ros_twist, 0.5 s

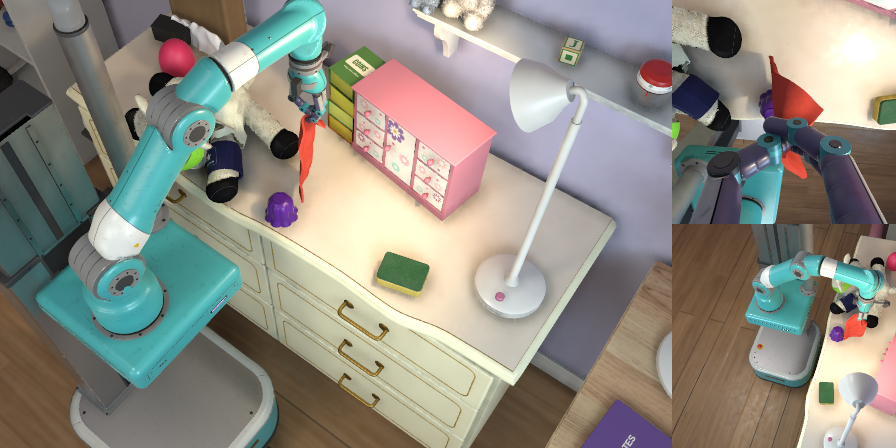R 147 454 1053, 0 0 -100, 99 15 0, 0, tips 0 2 117, 10 -8 116, -10 6 121. Camera 758 -256 2062, -34 44 -83, 80 60 -1

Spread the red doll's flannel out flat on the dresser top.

twist: {linear: {x: 0.000, y: 0.000, z: 0.000}, angular: {x: 0.00, y: 0.00, z: 0.00}}
gripper: {position: 0.001}
thumb: {thumb_x: 0.000, thumb_y: 0.000, thumb_z: 0.000}
index: {index_x: 0.000, index_y: 0.000, index_z: 0.000}
middle: {middle_x: 0.000, middle_y: 0.000, middle_z: 0.000}
